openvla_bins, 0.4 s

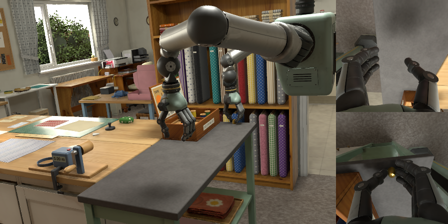R 357 37 1855, 16 97 19, 87 -4 -49, 17, tips 0 -19 145, 23 17 147, 0 16 147, -23 16 147. L 29 75 1179, 12 97 22, -86 -1 51, 59, tips 0 39 145, 23 -37 147, 0 -38 147, -23 -38 147. Base. Camera 526, -10 -97 -23

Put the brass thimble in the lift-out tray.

128 127 128 128 128 128 11 128 132 126 128 126 127 128 126 127 128 127 126 128 128 128 128 128 128 121 128 128 128 128 128 128 128 128 128 128 128 128 128 128 128
